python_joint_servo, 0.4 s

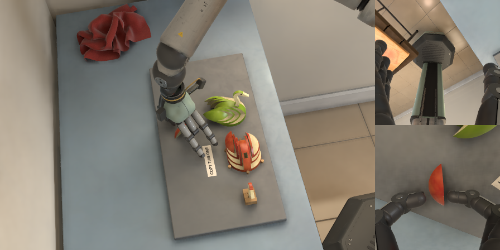R joints -14 106 -40 90 -34 17 14, 287 -668 22, 1 4 -100, 17 98 4, 26, tips 0 -24 129, 23 101 130, 0 20 130, -23 99 132. L joints 126 7 -107 95 -74 35 -93, 485 -19 333, 0 0 -100, 0 -100 0, 126, tips 0 76 145, 23 -74 147, 0 -74 147, -23 -74 147. Torso joints 782. Base. Camera 883 -119 1270, -41 -36 -84, -57 82 -8
right.servo_j([-0.240, 1.850, -0.705, 1.577, -0.600, 0.299, 0.250])
right.gripper.move(0.026)
right.move_thumb(0.000, -0.024, 0.129)
right.move_index(0.023, 0.101, 0.130)
right.move_middle(0.000, 0.020, 0.130)
right.move_ring(-0.023, 0.099, 0.132)
left.servo_j([2.202, 0.125, -1.869, 1.661, -1.299, 0.604, -1.616])
left.gripper.move(0.126)
left.move_thumb(0.000, 0.076, 0.145)
left.move_index(0.023, -0.074, 0.147)
left.move_middle(0.000, -0.074, 0.147)
left.move_ring(-0.023, -0.074, 0.147)
torso.move(0.782)
base.move(0.000, 0.000, 0.000)

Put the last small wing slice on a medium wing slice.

right.servo_j([-0.244, 1.844, -0.699, 1.573, -0.604, 0.296, 0.247])
right.gripper.move(0.025)
right.move_thumb(0.000, -0.022, 0.129)
right.move_index(0.023, 0.102, 0.129)
right.move_middle(0.000, 0.021, 0.130)
right.move_ring(-0.023, 0.103, 0.128)
